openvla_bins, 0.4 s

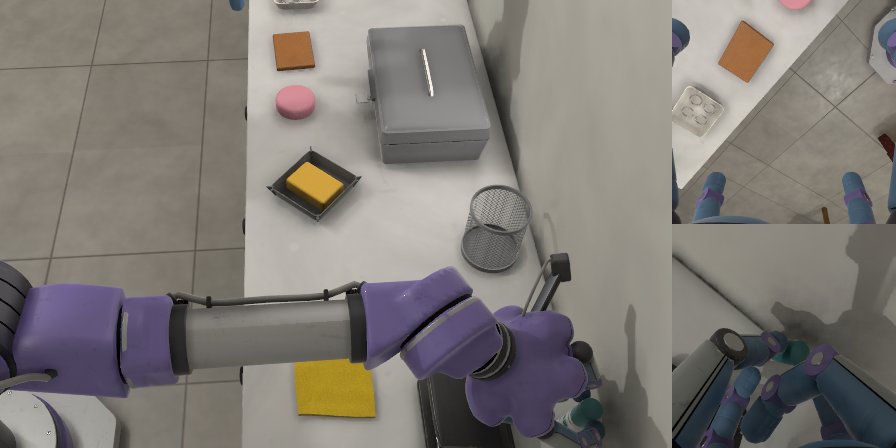R 272 196 799, 68 41 61, 6 80 -60, 20, tips 0 -9 178, -26 0 114, 1 31 184, -47 0 179. L -140 -409 1088, 0 60 80, -2 80 -60, 195, tips 0 110 179, 110 0 179, 0 -110 179, -110 0 179. Camera 1650, 0 -60 -80

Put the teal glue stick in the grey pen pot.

127 123 121 128 128 128 6 128 133 125 128 128 128 128 128 128 128 128 128 128 128 128 128 128 128 255 128 128 128 128 128 128 128 128 128 128 128 128
